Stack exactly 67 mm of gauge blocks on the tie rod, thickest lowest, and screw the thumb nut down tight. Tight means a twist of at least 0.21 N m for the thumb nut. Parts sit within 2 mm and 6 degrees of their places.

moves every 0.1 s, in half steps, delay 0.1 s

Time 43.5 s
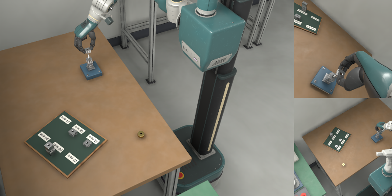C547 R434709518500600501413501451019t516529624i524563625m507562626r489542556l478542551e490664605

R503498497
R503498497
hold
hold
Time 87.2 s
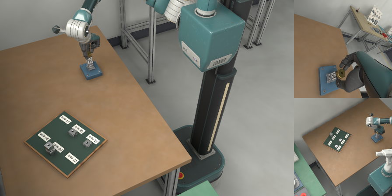C547 R435714518500600499507501600033t515523625i524571625m506571625r490540566l479538559e459645566

R503500500501392501500
R504498498501392501500
R504498498501392501500
R503498500501392501500
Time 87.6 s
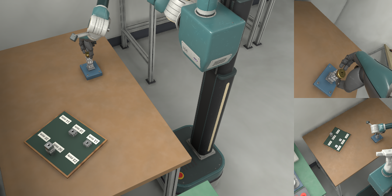C547 R435714518500600500434500575033t515523625i524571625m506571625r490540566l479538559e464645576

R503500500501392501500
R504498498500390503500e584578601
R503498500500394503500
R502498504501400501500
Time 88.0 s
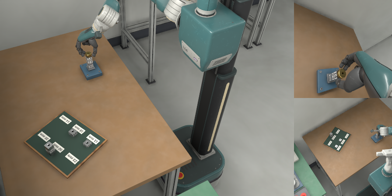C547 R435714518500600500400500504033t515523625i524571625m506571625r490540566l479538559e478656595

R500498500500404500500
R501500499497408500500
R500500500497414500500
R500498500497436500500
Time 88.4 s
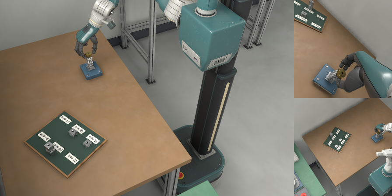C547 R435715518499600501421500439033t515523625i524571625m506571625r490540566l479538559e492665606

R500496500497470500500
hold
hold
R504500498500502500500t500501500
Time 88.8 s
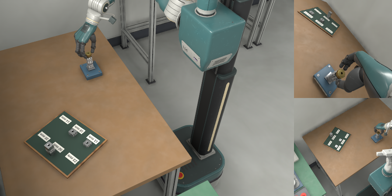C547 R435714518499600500435499424033t515523625i524571625m506571625r490540566l479538559e494666607

R503502500500512500500t500506500i500494500m500495500
R503502500500522500500i500489500m500490500
R504500498500520500500t500505500i500493500
R503500497500518500500t500505500i499500500m500499500
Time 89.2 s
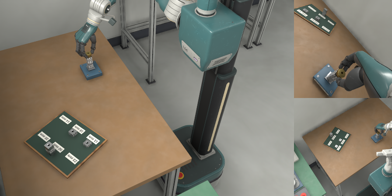C547 R435715518499600499428499431023t515527625i524565626m506565625r490540566l479538559e494666607

R504500498500542500500t501509498i499496499m500498499r500500499l500501500
R504500498500570500500t502518494i498492497m500493496r500500497l500501498
R503500497500586500500t504524491i498487496m499488495l501500497
R503498497499594499500i498487496r500500497l501500497e442464457
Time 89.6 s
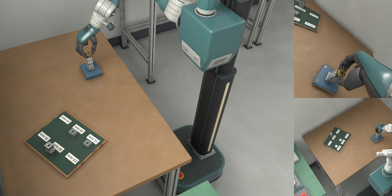C547 R435715518499600500408499461020t514529624i524565625m506565625r490540564l479539558e491665606

R501498499499600499500t504523492i498486496r500500497l501501497
R501498499500604500500r500500497l501500498e419444423
R501498499500606500500r500500497l500500498
R501498499501606499500
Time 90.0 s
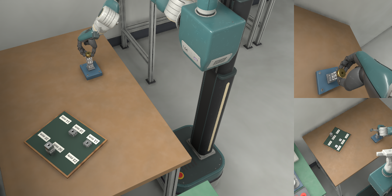C547 R435715518499600499406500533019t514529624i524564625m505563625r490540560l479540555e476656594

R501498499501604499500t504524492r500501497l500500498
R501498499500604497500e451482420
R501500499500606497500e463472428
R501500499500606497500t505524491r500501499l500501499e473470437
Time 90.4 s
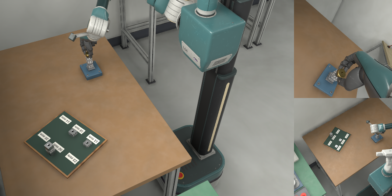C547 R435715518499600499455501589019t514529624i524564625m505563625r490541557l479539553e463649576

R503498500500606497500e481476447
R503498500499606499500
R503498500499604499500r499501499l500501499
R503498500499604499500e495508493
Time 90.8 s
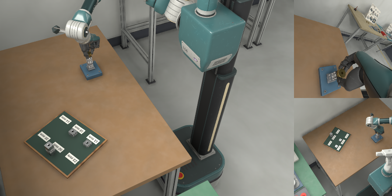C547 R435715518499600500530500595019t514529624i524564625m505563624r490541557l478540552e459645565

R503498500499582499500
R503498500499542499500
hold
hold
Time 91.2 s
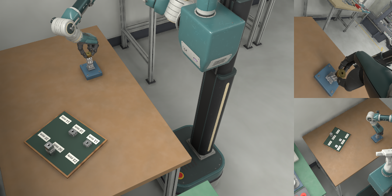C547 R435715518499600501569500572019t513529624i524563625m505563624r490542556l478541551e458646565

R504496498497518500500t507529489i497486495m500489495r500501500
R504496498497534500500t507532487i497484494m500487494
R504496498499540499500
R504496498499542499500
